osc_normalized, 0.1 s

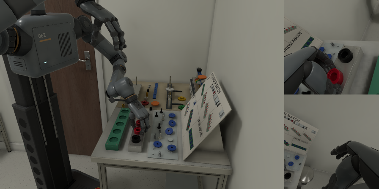R 468 -84 489, 0 0 -100, 100 0 0, 96, tips 17 -13 122, 29 106 123, 6 107 125, -18 107 121. L 500 76 48, 0 0 -100, -97 25 0, 35, tips 17 -19 124, 26 -71 125, 6 -70 125, -13 -40 67. Base. Camera 907 -680 645, -41 80 -43, 89 46 0

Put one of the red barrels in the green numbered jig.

[0.000, 0.000, 0.000, 0.000, 0.000, 0.000, -1.00, 0.000, 0.000, 0.000, 0.000, 0.000, 0.000, 0.000, 0.000, 0.000, 0.000, 0.000, 0.000, 0.000, 0.000, 0.000, 0.000, 0.000, 0.000, 0.58, 0.000, 0.000, 0.000, -0.001, -0.008, 0.001, 0.000, 0.009, 0.000, 0.000, 0.000, 0.000, 0.000, 0.000, 0.000]
